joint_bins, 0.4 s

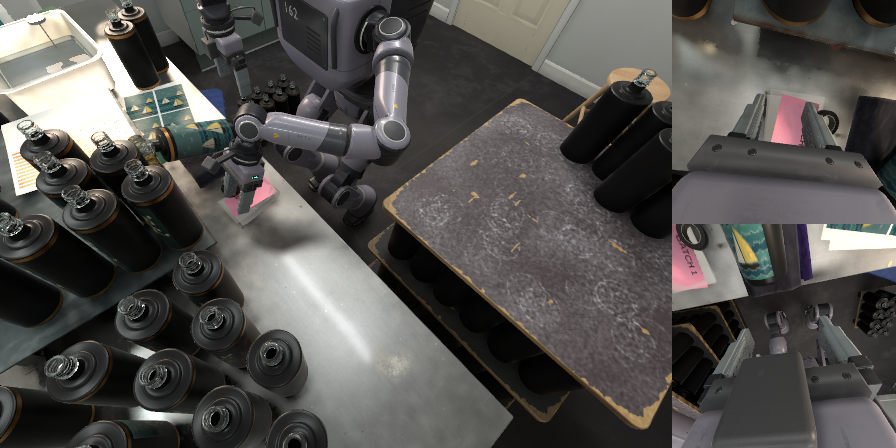R joints 118 0 -97 77 -62 89 -104, 401 47 189, 0 0 -100, 0 -100 0, 94. L joints 73 47 -65 92 63 -84 -140, 570 284 69, 41 0 -91, -1 -100 0, 53. Torso joints 225. Camera 692 775 705, -35 -39 -85, -76 65 2

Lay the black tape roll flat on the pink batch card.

128 128 128 128 128 128 128 255 129 122 127 159 125 111 160 212 128
